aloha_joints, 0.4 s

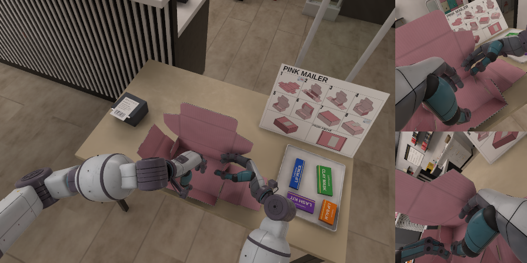R joints 41 20 1 96 78 -70 46, 743 -152 115, -9 98 -15, 94 4 -33, 62, tips 21 17 153, 30 99 155, 7 98 154. L joints 70 24 -55 119 25 -90 62, 653 -79 123, 5 -20 -98, -99 14 -8, 55, tips 22 -20 153, 30 -96 154, 6 -96 154. Torso joints 477. Base. Camera 290 -219 993, 52 20 -83, 40 -92 3
[1.217, 0.417, -0.968, 2.078, 0.438, -1.563, 1.081, 0.47, 0.022, -0.020, 0.153, 0.030, -0.096, 0.154, 0.006, -0.096, 0.154, 0.721, 0.353, 0.013, 1.679, 1.368, -1.225, 0.804, 0.52, 0.021, 0.017, 0.153, 0.030, 0.099, 0.155, 0.007, 0.098, 0.154, 0.477, 0.000, 0.000, 0.000]

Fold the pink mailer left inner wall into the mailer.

[1.111, 0.406, -1.063, 2.123, 0.215, -1.640, 1.269, 0.46, 0.022, -0.020, 0.153, 0.030, -0.096, 0.154, 0.006, -0.096, 0.154, 0.729, 0.352, 0.006, 1.645, 1.367, -1.239, 0.822, 0.59, 0.022, 0.017, 0.154, 0.030, 0.100, 0.155, -0.002, 0.118, 0.154, 0.476, 0.000, 0.000, 0.000]
